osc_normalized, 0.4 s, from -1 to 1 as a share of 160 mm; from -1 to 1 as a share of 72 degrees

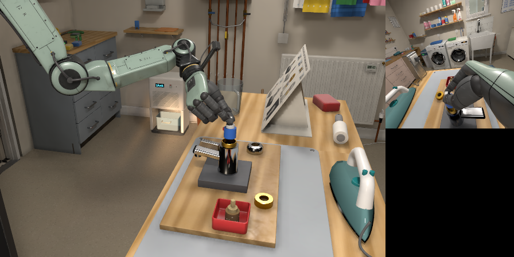R 675 -43 205, 67 -31 -67, -43 -90 0, 0, tips 19 41 149, 23 63 151, 8 54 76, -13 52 68. Base. Camera 521 -963 607, 6 91 -42, 100 -6 0

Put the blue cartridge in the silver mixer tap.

[-0.008, -0.007, -0.026, 0.000, 0.000, -0.052, 1.00, 0.000, 0.000, 0.000, 0.000, 0.000, 0.000, 0.000, 0.000, 0.000, 0.000, 0.000, 0.000, 0.000, 0.000, 0.000]
